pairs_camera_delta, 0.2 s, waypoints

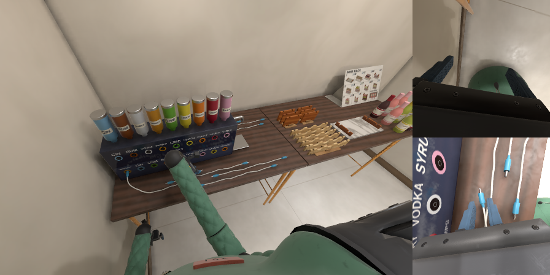R -60 181 885, 40 39 83, 59 58 -56, 24. L -340 662 1010, 0 69 72, 96 -20 19, 110. Base. Camera 1617, 0 -69 -72

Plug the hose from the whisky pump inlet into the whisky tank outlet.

R: position x=+3 y=+0 z=+3 | L: position x=+0 y=+0 z=+0 rotation rx=+0.0 ry=-0.1 rz=+0.1 | base forward=+0 left=+0 turn_left=+0.0
